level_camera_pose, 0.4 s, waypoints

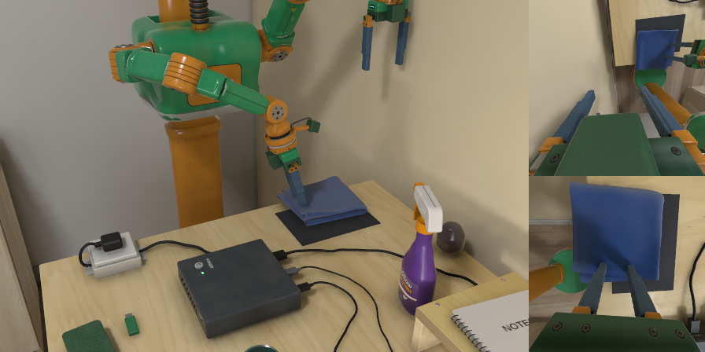R 69 642 1051, 26 96 3, 30 -6 -95, 36. L 265 364 1183, 0 100 0, -91 0 -40, 80. Camera 1420, -1 49 87, 100 2 0
R517660513526596503530494405036 L566591546500600500409500460080

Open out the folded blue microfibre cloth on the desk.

R517663513527596503529495404033 L566591546500600500408500460080
